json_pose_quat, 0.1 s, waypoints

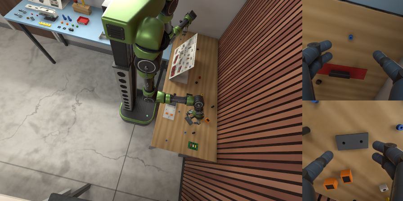R 516 -258 73, 0 0 -100, -71 71 0, 68, tips 0 -43 145, 12 42 147, -12 42 147. L 322 736 103, 0 0 -100, -11 99 0, 72, tips 0 45 145, 12 -44 147, -12 -44 147. Base. Camera 133 -630 1069, 1 41 -91, 97 21 11
{"right": {"position": [0.516, -0.258, 0.073], "rotation": [0.001, 0.382, -0.924, 0.001], "gripper": 0.068, "thumb": [0.000, -0.043, 0.145], "index": [0.012, 0.042, 0.147], "middle": [-0.012, 0.042, 0.147]}, "left": {"position": [0.322, 0.736, 0.103], "rotation": [0.001, 0.056, -0.998, -0.002], "gripper": 0.072, "thumb": [0.000, 0.045, 0.145], "index": [0.012, -0.044, 0.147], "middle": [-0.012, -0.044, 0.147]}, "base": [0.000, 0.000, 0.000]}

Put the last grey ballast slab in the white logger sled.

{"right": {"position": [0.516, -0.259, 0.063], "rotation": [0.000, 0.382, -0.924, 0.001], "gripper": 0.069, "thumb": [0.000, -0.044, 0.145]}, "left": {"rotation": [-0.004, 0.058, -0.998, -0.003], "index": [0.012, -0.044, 0.146]}, "base": [0.000, 0.000, -0.001]}
